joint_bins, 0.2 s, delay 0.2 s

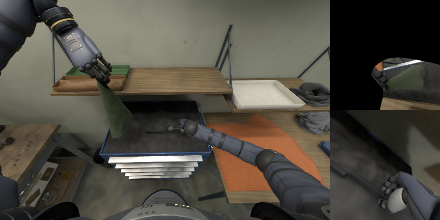R joints 38 33 -69 98 12 -67 67, 528 -115 980, 2 0 -100, 100 2 2, 21, tips 15 28 124, 21 64 125, 4 64 126, -13 59 122, -28 61 109. L joints 100 50 -66 92 125 -110 -99, 469 225 1432, 36 -13 -92, 83 49 26, 0, tips 11 -42 125, 20 -49 125, 5 -52 126, -13 -47 122, -27 -49 109. Torso joints 937. Base. Head 0 49. Camera 128 0 1646, 66 0 -75, 0 -100 0

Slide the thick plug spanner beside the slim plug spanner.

130 127 128 125 132 130 124 15 128 128 128 128 128 128 128 128 128 128 128 128 128 128 128 128 128 128 127 128 128 128 0 128 128 128 128 128 128 128 128 128 128 128 128 128 128 128 128 128 128 128 128 128
